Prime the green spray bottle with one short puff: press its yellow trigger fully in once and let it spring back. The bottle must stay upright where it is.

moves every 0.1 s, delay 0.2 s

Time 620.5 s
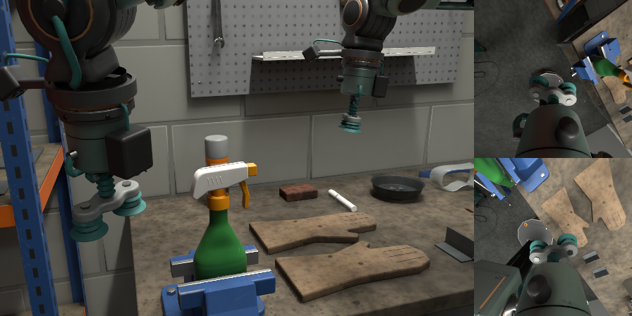C517 R550542431487599492508509599040e629485428 L471544344496599515555489583040e513485274

hold
R497501498499501502500 L503498503501501501500
R493504494498502505500 L509495509502504502500
R487508489496504509500 L516491516503507503500
R482511486493505513500 L522487523504510504500
R478513484492506516500 L525486527504512505500
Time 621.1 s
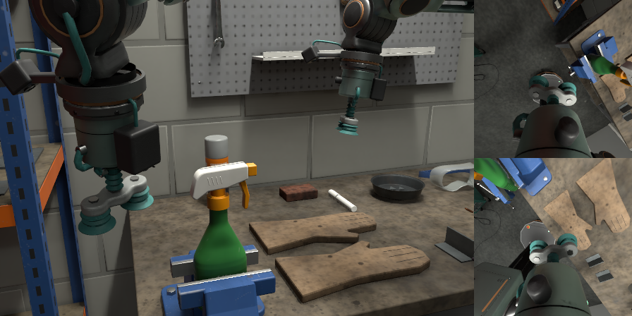C517 R547543429480598490510512599040e631488432 L474542347495598518560489580040e514485274

R476513483491506516500 L526486529505512506500
R476513482491506516500 L525486529505512506500
R476513481490506516500 L524487529505512506500
R476512482490506516500 L523488530505512506500
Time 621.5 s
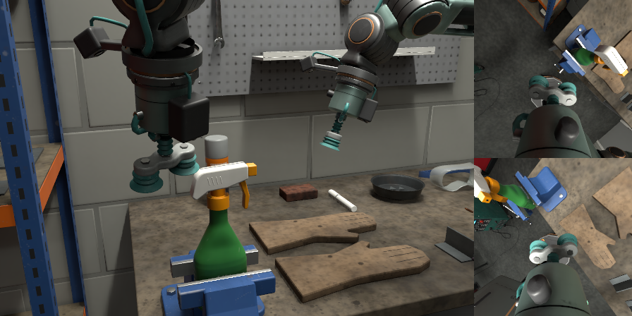C517 R538549422459589482514526596040e634499442 L485536359491596525573489567040e518482276

R477512483489506516500 L522490532505511506500
R476513484489505516500 L520492534505511506500
R476514485489505516500 L518494535504511507500
R476513486490505515500 L514497534504511507500
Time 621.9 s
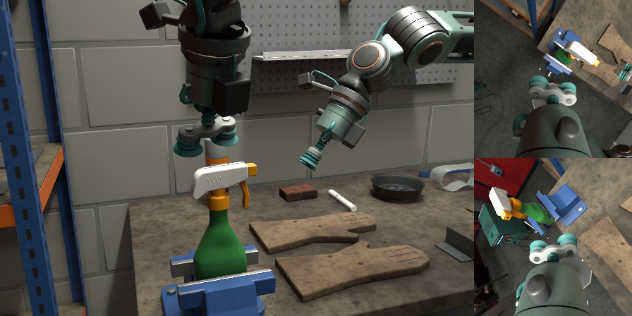C517 R528554415439575474515543589040e633508448 L494531372487593534584492553040e522481282

R478512487491504513500 L509501532504510506500
R482511489492503511500 L503505527503508505500
R485509492493502509500 L499506521503506505500
R491505496495501506500 L498505513502504503500
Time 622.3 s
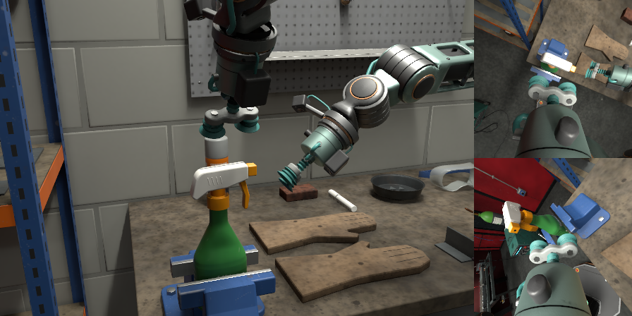C517 R518559410425559470511556582040e630516453 L499532386484590540591498541040e524482291

R496502498
hold
hold
hold
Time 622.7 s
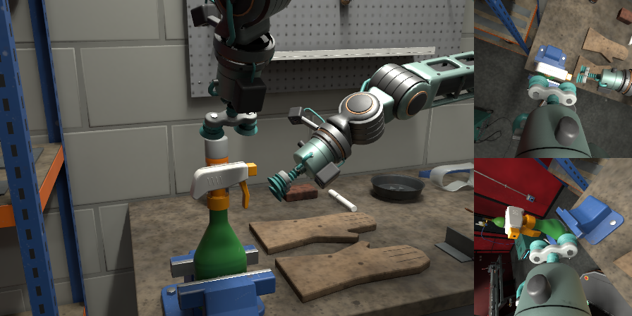C517 R516561409422553468508560580040e628518454 L498533389483589542593500537040e524483293

hold
R499503498500503500500 L495510510500502500500
R498505496500505500500 L490520518500505500500
R495506495500505500500 L489525522500506500500
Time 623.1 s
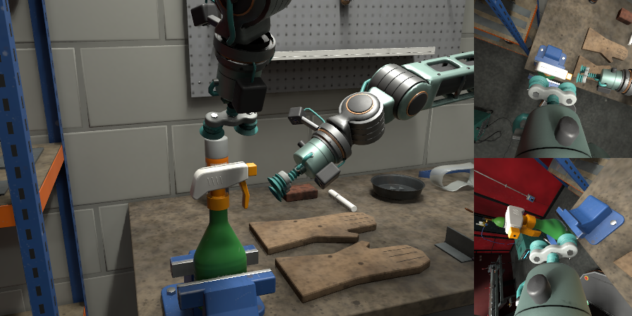C517 R516561408421553469509560579040e628518454 L498534390484589542593500536040e523484294

R492506495500505500500 L490525521500505500500
R490505495 L492521518
R489504495 L495517514501501501500
R488503495 L498515510
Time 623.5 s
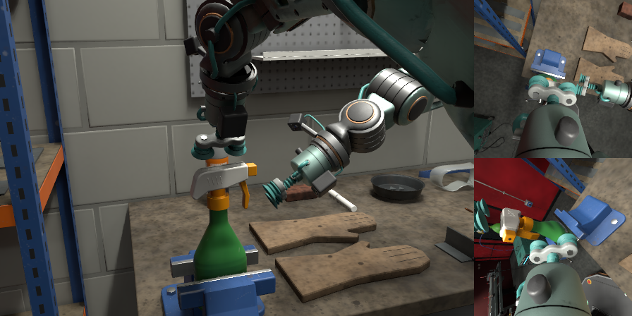C517 R513564406419553474515560579040e623517453 L494544399487590543595500530040e520490303

R488503495 L498514506
R487504496 L498514504
R487505496 L499514503
R492503498 L500512502
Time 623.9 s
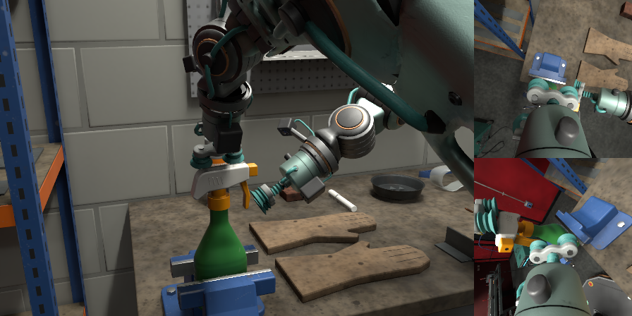C517 R508565405419553474515560579040e617516452 L493549402486589544595500530040e519493306

hold
hold
R493503499 L499515502
R488505497 L499518502
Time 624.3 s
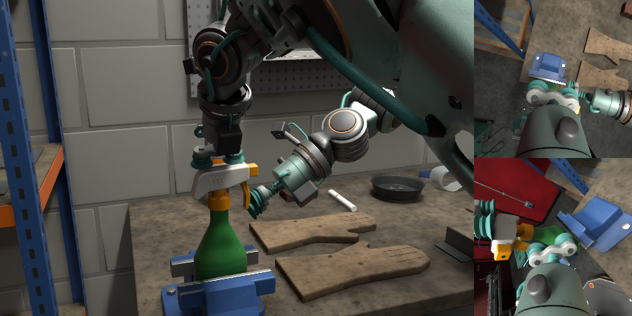C517 R506566404419553474514560579040e615516451 L493549403486589543595500530040e519493306

R485505496
R484504497
R485504498
R487503499 L500518503
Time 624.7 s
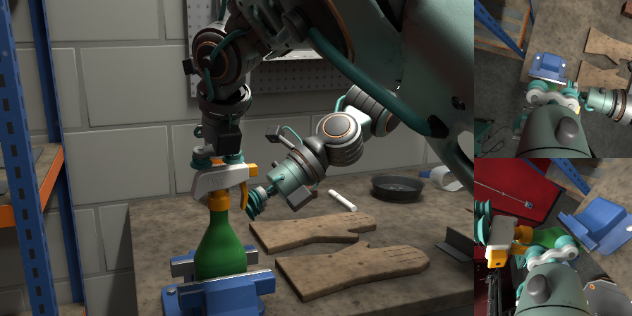C517 R503567402419552474514560579040e611516451 L493549402486589543595500530040e519494306

hold
R490502500
R491501500500502498500
R491501501
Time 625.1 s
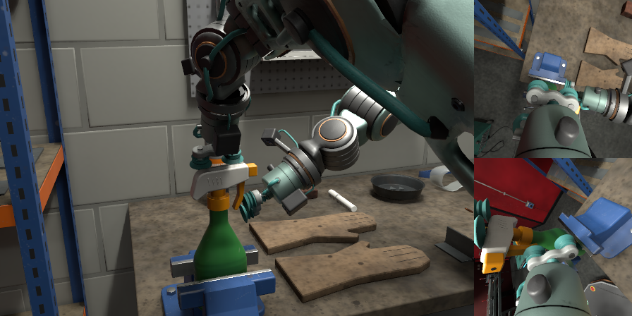C517 R502568402418551473512560579040e610517450 L492549402486589543595500530040e519494307

hold
R492501501
R499498503
R507495506
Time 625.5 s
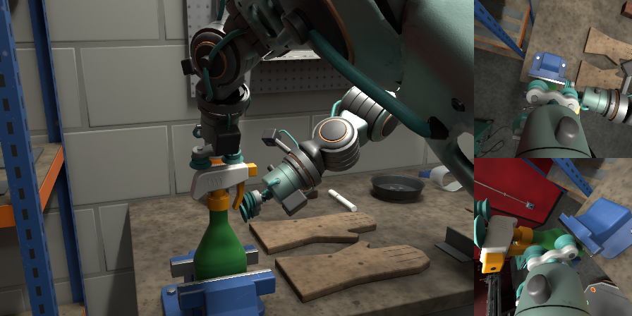C517 R502568402418551474513560579040e610517450 L493549402487589543595500530040e519494306

R515491508
R521490509 L500516502
R527490511500500498500 L500505499
R530489512 L500493497
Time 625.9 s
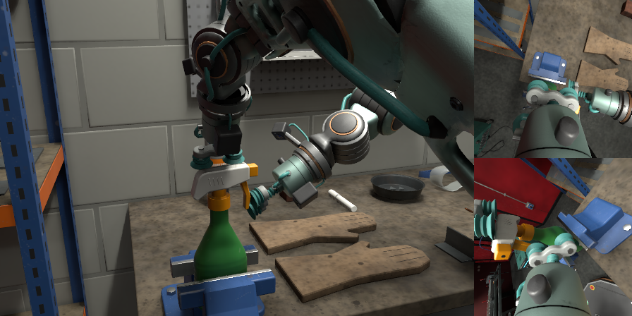C517 R508565404418552475514560579040e618516452 L493549402487589543596500530040e519494307

R531489512 L502485492
R532488510 L505478485
R532487508 L508470476501500500500
R529488507 L510464470
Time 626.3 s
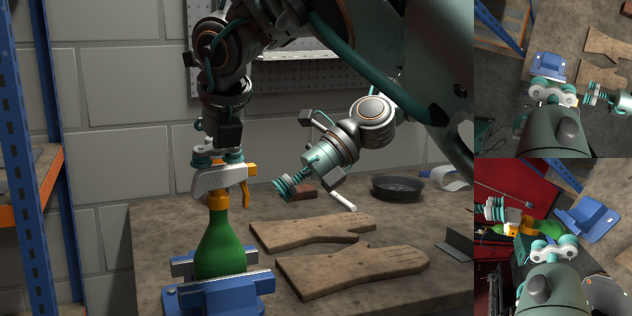C517 R521560409419553475514560579040e634519454 L494544399486589543595500530040e520490302

R524491507 L510461467
R520493507 L510460467
R515495505 L509466472
R512496503 L507474478
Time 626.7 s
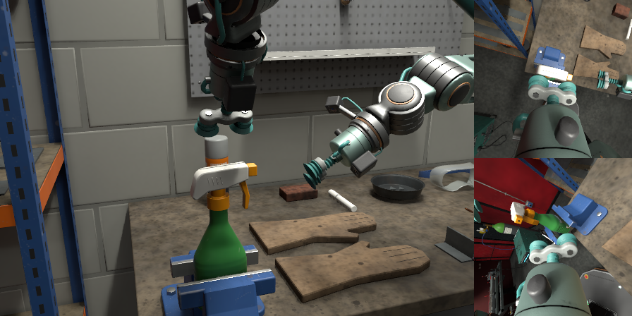C517 R532556412419553475514560579040e646523454 L498528386486589544595500530040e524482289

L504487488
R501500501
R499501501 L499500501
hold
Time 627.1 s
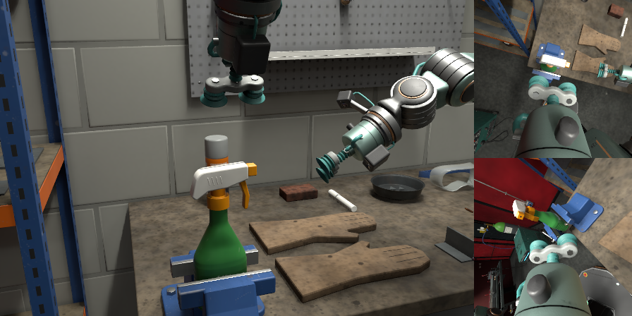C517 R535554413419553475515560579040e650525454 L500521380486589544595500530040e526479284

hold
L501500499
hold
hold
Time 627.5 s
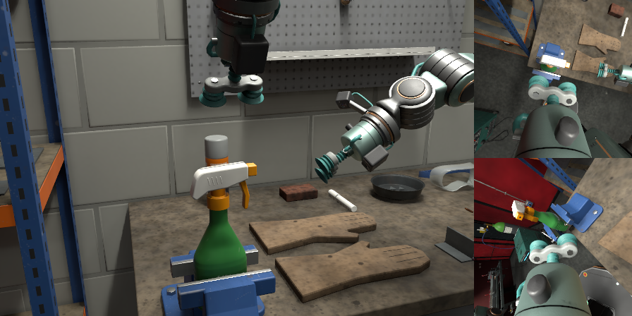C517 R535555413419553475515560579040e650525454 L500521381487589543595500530040e526479284

hold
hold
hold
hold
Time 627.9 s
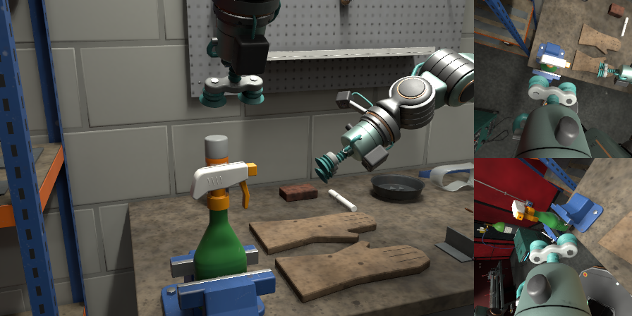C517 R535555413419553475515560579040e650525454 L500521381487589543595500530040e526479284

hold
hold
hold
hold
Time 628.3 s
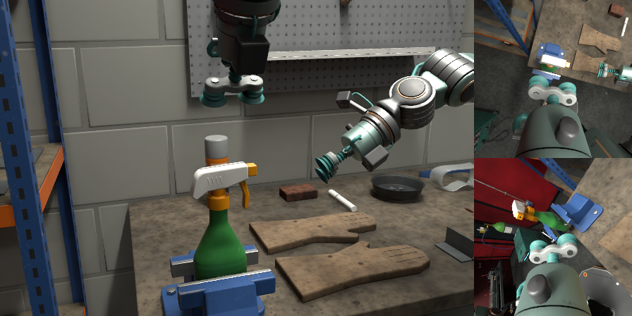C517 R535555413419553475515560579040e650525454 L500521381487589543595500530040e526479284

hold
hold
hold
hold
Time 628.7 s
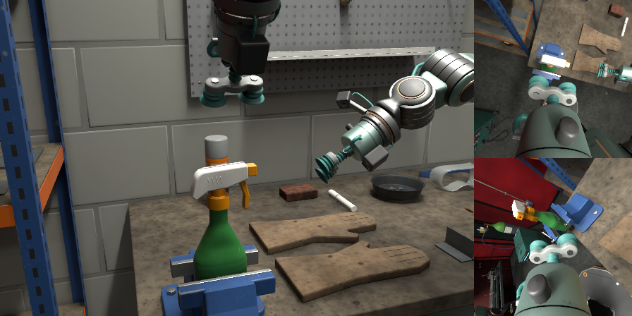C517 R535555413419553475515560579040e650525454 L500521381487589543595500530040e526479284

done
